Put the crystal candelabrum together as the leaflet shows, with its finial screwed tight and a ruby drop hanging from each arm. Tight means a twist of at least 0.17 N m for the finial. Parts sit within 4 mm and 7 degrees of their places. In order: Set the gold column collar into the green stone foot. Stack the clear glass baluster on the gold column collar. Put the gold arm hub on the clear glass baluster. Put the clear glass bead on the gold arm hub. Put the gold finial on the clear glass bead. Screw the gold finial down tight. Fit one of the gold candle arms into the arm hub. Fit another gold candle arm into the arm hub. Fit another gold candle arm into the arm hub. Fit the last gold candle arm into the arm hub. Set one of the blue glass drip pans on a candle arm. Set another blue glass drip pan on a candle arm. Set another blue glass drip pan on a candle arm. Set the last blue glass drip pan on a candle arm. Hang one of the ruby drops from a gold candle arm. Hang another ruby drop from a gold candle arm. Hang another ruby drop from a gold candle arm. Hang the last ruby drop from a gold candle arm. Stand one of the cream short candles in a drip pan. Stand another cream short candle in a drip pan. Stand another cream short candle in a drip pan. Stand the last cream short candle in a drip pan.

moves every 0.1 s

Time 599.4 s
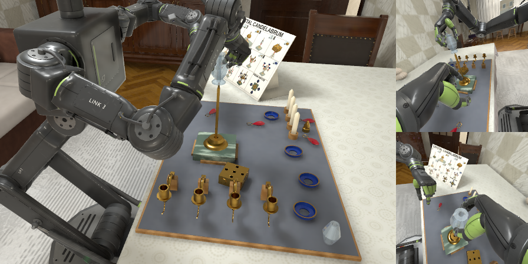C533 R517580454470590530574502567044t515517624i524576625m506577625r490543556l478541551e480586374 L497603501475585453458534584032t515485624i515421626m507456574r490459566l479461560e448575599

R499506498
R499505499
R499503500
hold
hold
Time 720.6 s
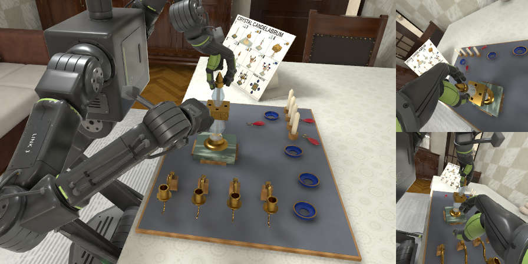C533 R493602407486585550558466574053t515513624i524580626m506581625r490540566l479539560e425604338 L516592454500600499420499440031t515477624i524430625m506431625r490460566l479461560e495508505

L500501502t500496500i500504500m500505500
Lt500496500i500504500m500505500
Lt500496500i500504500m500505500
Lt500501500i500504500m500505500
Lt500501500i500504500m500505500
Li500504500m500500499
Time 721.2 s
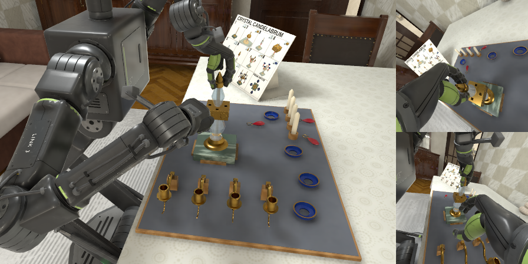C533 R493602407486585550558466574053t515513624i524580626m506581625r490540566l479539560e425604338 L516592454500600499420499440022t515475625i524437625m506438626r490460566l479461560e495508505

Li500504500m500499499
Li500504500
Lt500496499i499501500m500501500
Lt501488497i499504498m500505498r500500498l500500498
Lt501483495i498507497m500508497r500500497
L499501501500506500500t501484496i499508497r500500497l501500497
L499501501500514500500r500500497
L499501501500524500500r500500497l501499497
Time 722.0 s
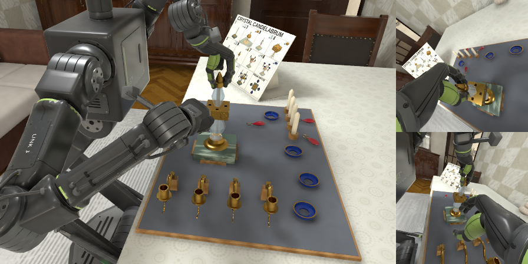C533 R493602407486585551558466574053t515513624i524580626m506581625r490540566l479539560e425604338 L516592454500600499414499449018t515472624i524439625m506438625r490460562l479461557e496508507

L499501501500533500500r500500497
L499501501499538500500r500500497l500500498e506502537
L499501501499539500500m499508497r500499497l500500498
L499501501500539500500t501482495i498509497m499509497l500500498
L499501501500540500500t501480494i498511497m499510496r500499498l500499498e509515545
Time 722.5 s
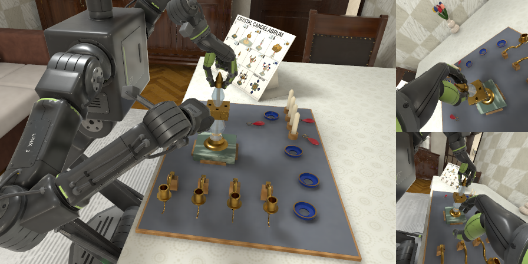C533 R493602407486585550558466574053t515513624i524580626m506581625r490540566l479539560e425604338 L516592454499600499401499514018t515471624i524439625m506439625r490459558l479460553e501512526

L500501502500540500500t502479493i498511496
L500501502500539500500r499499499l500499499
L500501502499539500500t501480494r499499499l500499499e508525539
L500501502499539500500t501479493
L500501501500539500500r500499499
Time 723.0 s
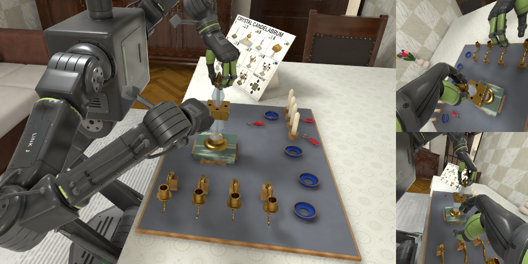C533 R494602407486585550558466574053t515513624i524580626m506581625r490540566l479539560e425604338 L517592454499600500437499577017t516471624i524439625m505439625r490458556l478458551e507525547

L500502501500539501500
L501502502500539501500
L501501502500539501500
L500501501500540500500
L500501501500540501500
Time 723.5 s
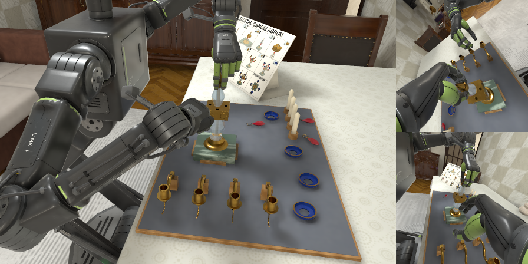C533 R493602407486585550558466574053t515513624i524580626m506581625r490540566l479539560e425604338 L517592454500600501504499600017t516471624i524438625m505439625r490457556l478458551e515543553

L500501501500540501500e516524485
L500501501500540501500t500480494i497513496m500510496
L500501501500540501500
L500501501500540501500e514511469
L500501501501540501500
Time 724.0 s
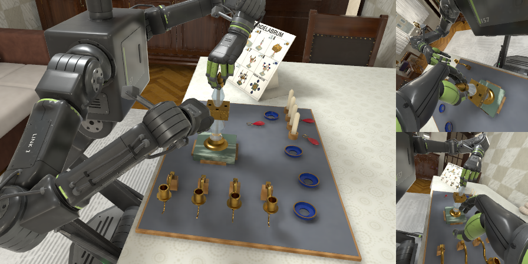C533 R493602407486585550558466574053t515513624i524580626m506581625r490540566l479539560e425604338 L517592453500600501571500571017t516470624i524438626m506439625r490457556l478458551e523555542

L500501501501540500500
L500502501501540500500t499481493e508503462
L500501501501539500500
L500501501501534500500
L500501501501526500500e502497474
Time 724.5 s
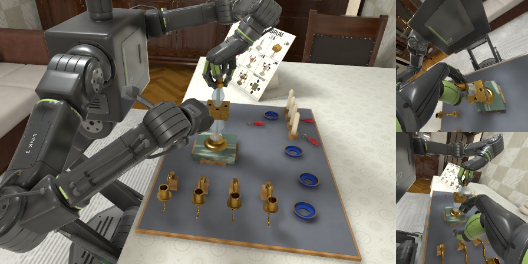C533 R493602407486585550558466574053t515513624i524580626m506581625r490540566l479539560e426604338 L516592453501600501600499508017t515470624i524438626m506439625r490457556l478458551e527559524

L500501501501515500500
L500501501501506500500
hold
hold
Lt499488496i499509497m500507497
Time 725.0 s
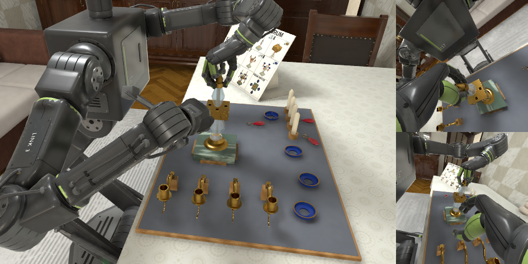C533 R493602407486585550558466574053t515513624i524580626m506581625r490540566l479539560e425604338 L516592453501600501600500495017t515470624i524438626m506439625r490457556l478458551e528559520

Lt500497499i500502499m500502499
Lt500501500i500498500m500499500
Lt500503500i499496500m500497500
Lt500506500i500493500m500492500r500500501l500500501
Lt500511501i500487500m500486500r500500503l500500503
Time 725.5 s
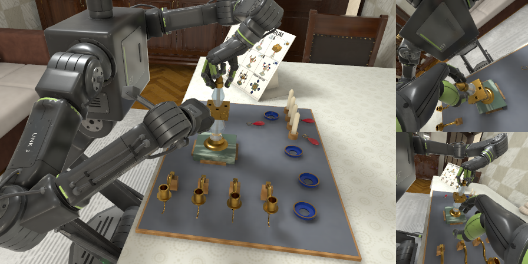C533 R494602407486585550558466574053t515513624i524580626m506581625r490540566l479539560e425604338 L517592453501600501600499495029t515475624i524431626m506432625r490458557l478458551e528558520

Lt500508501i500491500r500501503l500501503
Lt500504500i500496500m501495500r500502507l501502505
Ll500501503
Lr500500504l500500503
Lr500500502l500500502
Lr500500502
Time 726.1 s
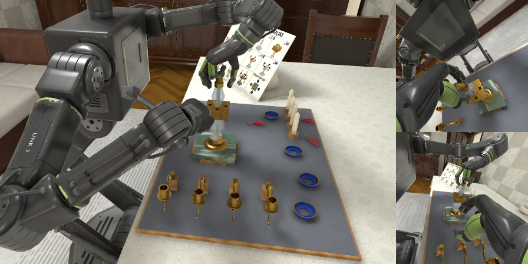C533 R494602407486585550558466574053t515513624i524580626m506581625r490540566l479539560e425604338 L517592453501600502600499495042t515481624i524424626m506424625r490459565l478460558e528558520

hold
Ll500500501
hold
hold
Ll501501501
L498501502
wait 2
L500501501500491500500
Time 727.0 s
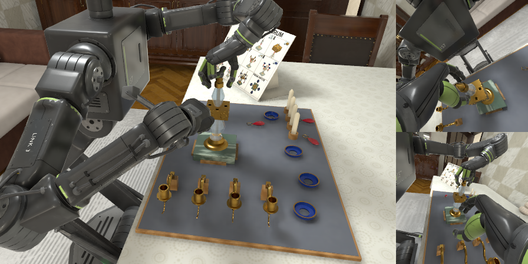C533 R494602407486585550558466574053t515513624i524580626m506581625r490540566l479539560e425604338 L516592453501600502600499495042t515481624i524424626m506424625r490459566l479461560e528558520

L500501501500479500500
L499501502499467500500e496493529
L499500502499458500500
L499500502500454500500e490489540
L499500501500454500500
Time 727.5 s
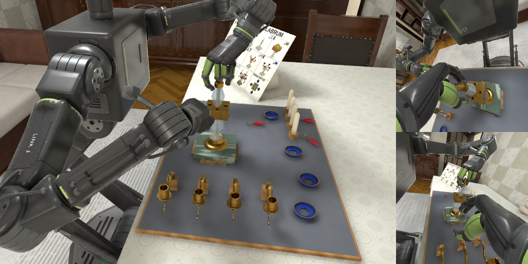C533 R494602408486585551558466574053t515513624i524580626m506581625r490540566l479539560e425604338 L517592454500600502584499554042t515481624i524424626m507424625r490459566l479461560e525556536

L499500500499453500500e484482537
L499500501499453499500
L499500501499453499500
L499501501499454500500e478466521
L499501501499456500500
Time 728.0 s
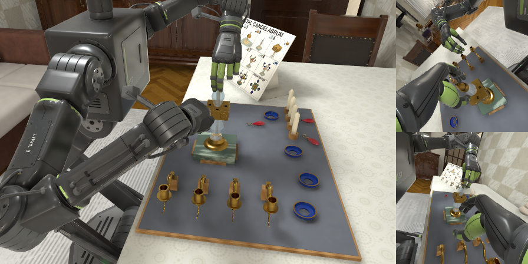C533 R494602407486585550558466574053t515513624i524580626m506581625r490540566l479539560e425604338 L517592454499600501513499599042t515481624i524424626m507424625r490459566l479461560e516545552

L499500501500458500500e474452502
L499508502500460500500
L499507501500460500500
L499507501499460500500
L500507501500458500500e482463469
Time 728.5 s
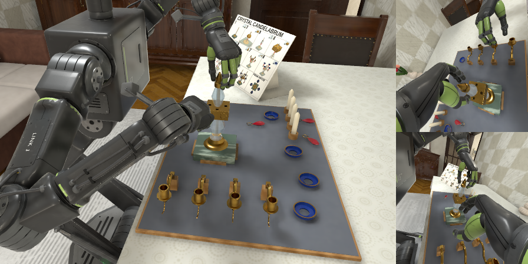C533 R493600407486585550558466574053t515513624i524580626m506581625r490540566l479539560e426603337 L517591454499600500441499581042t515481624i524424626m507424625r490459566l479461560e504522548

L500508501500456500500
L499507500500454500500e483468454
L499507500500453500500
L500507501500452500500
L499503501500453500500e497495456
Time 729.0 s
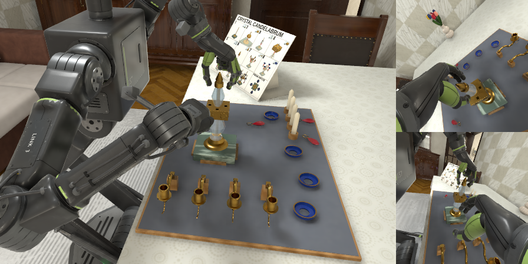C533 R493602407486585551558466574053t515513624i524580626m506581625r490540566l479539560e425604338 L517592455499600499400499509042t515481624i524424626m507424625r490459566l479461560e496508523

L499501501500453500500
L500502501500456501500
L500501500500465500500
L499501500500476500500
L499501501500488500500
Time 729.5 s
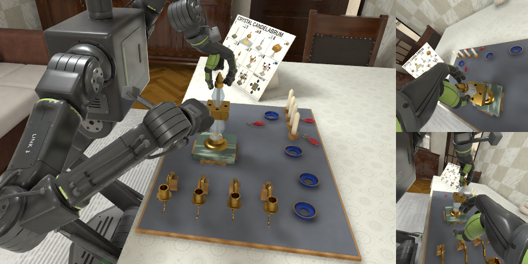C533 R493602407486585550558466574053t515513624i524580626m506581625r490540566l479539560e425604338 L516592454501600499418500443042t515481624i524424626m507424625r490459566l479461560e495508506

hold
hold
hold
hold
hold
L500502501
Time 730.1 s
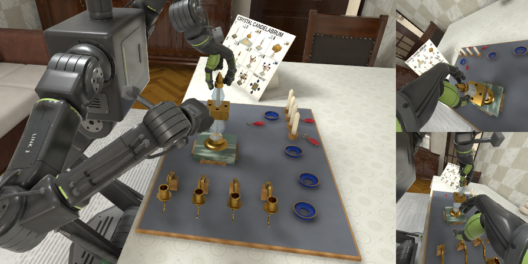C533 R493602407486585550558466574053t515513624i524580626m506581625r490540566l479539560e425604338 L516592454501600499420500440042t515481624i524424626m507424625r490459566l479461560e495508505

L501502501
hold
hold
Lt500498500i500503500m500502500
Lt500496500i500506500m500505500
Lt500496500i500506500m500505500
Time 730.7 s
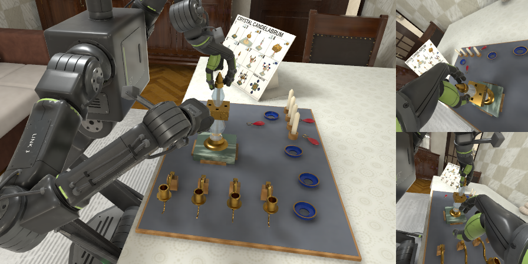C533 R493602407486585550558466574053t515513624i524580626m506581625r490540566l479539560e425604338 L516592454500600499420500440035t515479624i524429626m507428625r490459566l479461560e495508505

Lt500496500i500506500m500505500
Lt500497500i500506500m500505500
Lt500497500i500506500m500505500
Lt500497500i500507499m500505500
Lt500496500i500507499m500505500
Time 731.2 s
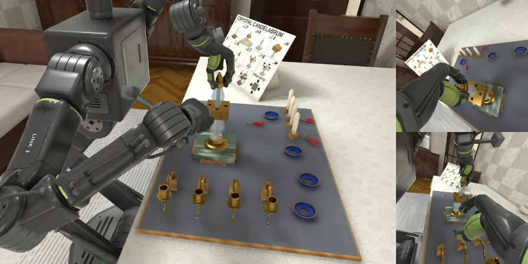C533 R493602407486585550558466574053t515513624i524580626m506581625r490540566l479539560e425604338 L516592454501600499420500440022t515474624i524438625m506436625r490459566l479461560e495508505

Lt500496500i500504500m500505500
Lt500501500i499500500m500505500
Lt500494499i499503499m500502499l500500499
Lt501486496i498507497m499505497r500500497l500500498
Lt502483495i499509497m499506496l501500497
Lt502485496m500507497r500500497
Lt502485496i498509497m500508497r500500497l501499497
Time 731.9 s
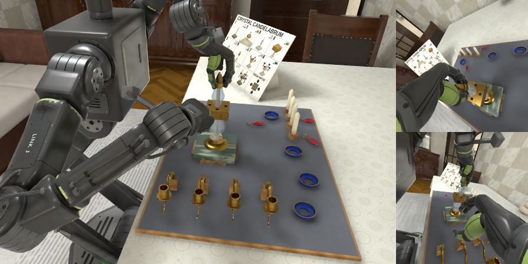C533 R493602407486585550558466574053t515513624i524580626m506581625r490540566l479539560e425604338 L516592454500600499420500440017t515471624i524440625m506438625r490460563l479461557e495508505

Lr500500497
Lr500500497l500500498
L499501501r500500497l500500498
hold
Lr500499497l500499498
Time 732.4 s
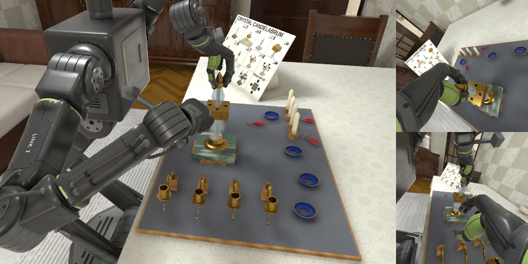C533 R494602407486585550558466574053t515513624i524580626m506581625r490540566l479539560e425604338 L516592454501600499420500440017t515471624i524440625m506438625r490460558l479460553e495508505

hold
L498501502
Lt501485496r499499499l500499499
Lt501483495i498510497m500508497
Lt501481494i498511496m500509496r500498499
L499501502500502500500t501479493i498512496m500511496
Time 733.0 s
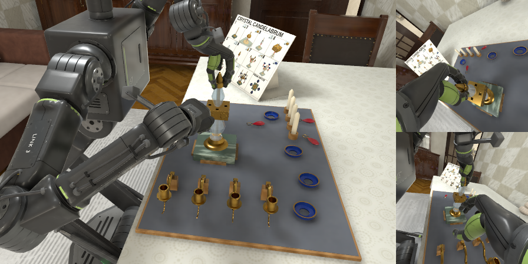C533 R494602407486585550558466574053t515513624i524580626m506581625r490540566l479539560e425604338 L516592454501600499420500440017t515471624i524439625m506438625r490458556l478459551e495508505

L499501502500509500500
L499501502500519500500m499510496
L499501502500529501500t501481494
L499501502500536501500t500479493
L499501502499539500500
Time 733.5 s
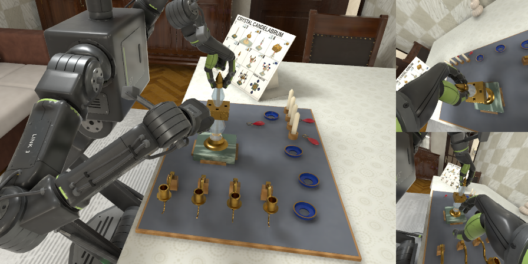C533 R493602407486585551558466574053t515513624i524580626m506581625r490540566l479539560e425604338 L516592454499600499403499477016t516471624i524440625m505439625r490457556l478459551e498509515

L499501502499540500500e508508543
L499501502500540500500
L499501502500540500500
L500501502500540500500
L500501502499540500500e508524542
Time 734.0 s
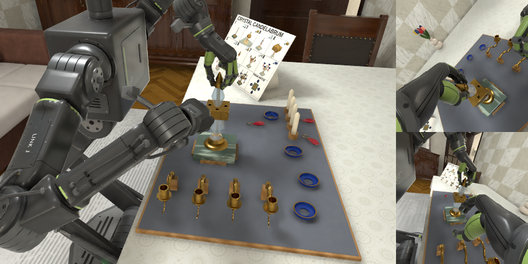C533 R494602407486585550558466574053t515513624i524580626m506581625r490540566l479539560e425604338 L517592454498600500413499549016t516470624i524440625m505439625r490457556l478459551e504518537

L500501502499540500500
L500501502499540500500
L500501502500540500500t498480493i498513495
L500501502500540500500
L501501502499540500500
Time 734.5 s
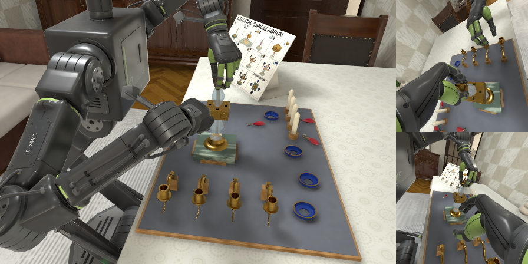C533 R493602407486585550558466574053t515513624i524580626m506581625r490540566l479539560e425604338 L516592454499600501468498595015t515470624i525441625m505439625r490457556l478459551e510534552

L501501502499539500500
L501501501499539500500e516529495
L501500501500540501500
L501500501500540501500
L501500501500540500500e516518476
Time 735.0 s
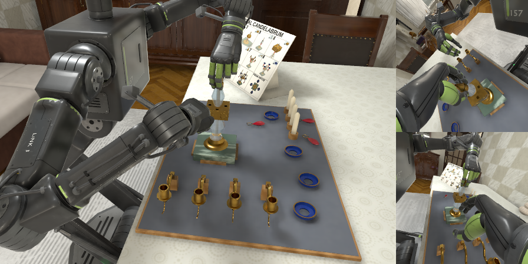C533 R493602407486585550558466574053t515513624i524580626m506581625r490540566l479539560e425604338 L516592454499600502540499592015t515470624i525441625m505439625r490457556l478459551e520551549

L501500501499540500500
L501500501499540500500
L501501501500540500500e511506464
L500501501500540500500m501511495
L500501500500540500500e507500461
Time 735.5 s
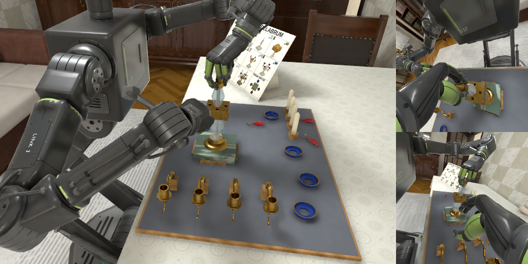C533 R493602407486585550558466574053t515513624i524580626m506581625r490540566l479539560e425604338 L516592454500600501591499541015t515470624i525441625m505439625r490457556l478459551e526558533

L500501500501538500500
L500501501501531500500
L500501501500521500500
L500501501500511500500
hold
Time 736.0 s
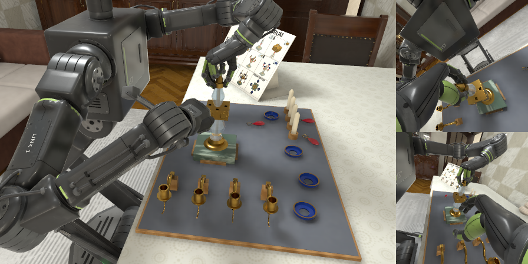C533 R494602407486585550558466574053t515513624i524580626m506581625r490540566l479539560e425604338 L516592453500600501600500495015t516470624i525441625m506439625r490457556l478459551e528559520

hold
Lt499482494i497511496m500509496
Lt499492498i498505499m500504499
Lt500501500i500499500m500499500
Lt500503500i500498500m500498500
Lt500504500i500496500m500496500
L499501501t499512500i500486499m500487499r500501502l500501502
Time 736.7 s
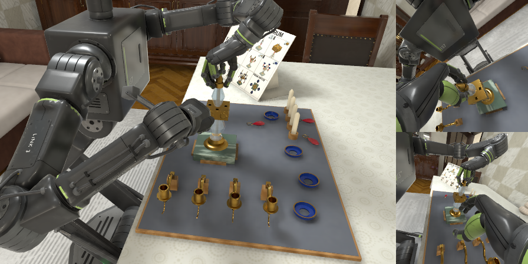C533 R494602407486585550558466574053t515513624i524580626m506581625r490540566l479539560e425604338 L516592453501600502600500494022t516473624i526437626m506435625r490457556l478459551e528559520

Lt499509500i499484499m500486499r500502506l500502505
Li498490500m500492500r500501504l500501504
Li498498500r500503504
Lm500501500r500502504l500500502
Lm500501500
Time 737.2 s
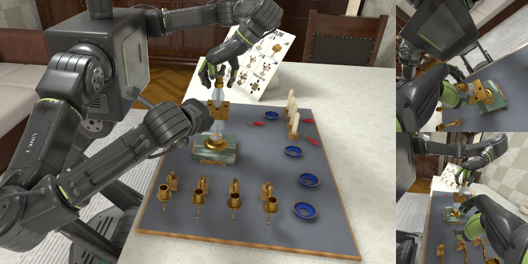C533 R494602407486585550558466574053t515513624i524580626m506581625r490540566l479539560e425604338 L516592453501600502600500494043t515482624i524424625m506424625r490461563l478460556e528559520

hold
Lr500499502l501501503
hold
hold
L499501501500490500500e499493508
L499501501500479500500
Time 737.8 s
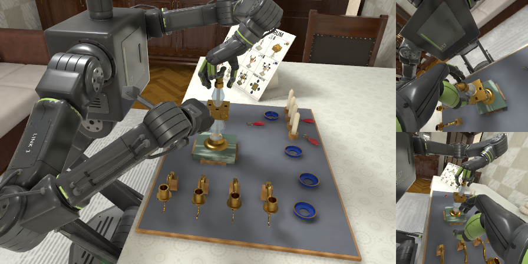C533 R494602407486585551558466574053t515513624i524580626m506581625r490540566l479539560e425604338 L516592453500600502600500500043t515482624i524424625m506424625r490460566l479461560e528558521

L500500502500467500500
L499501502500458500500e493493538
L499500502499454499500
L499500502499453499500e487486541
L499500501499453500500
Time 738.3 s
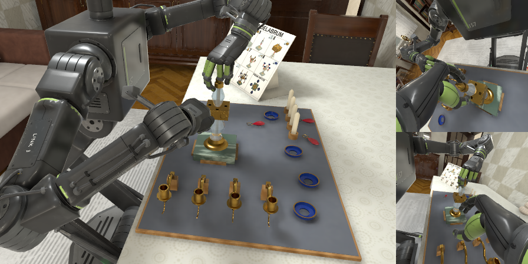C533 R494602408486585551558466574053t515513624i524580626m506581625r490540566l479539560e425604338 L517592454500600502573498568043t515482624i524424625m506424625r490460566l479461560e524555540

L499501501499453500500e481478533
L499501501499454500500
L499500501499454500500
L499499501499456500500e476457511
L498500501500458500500
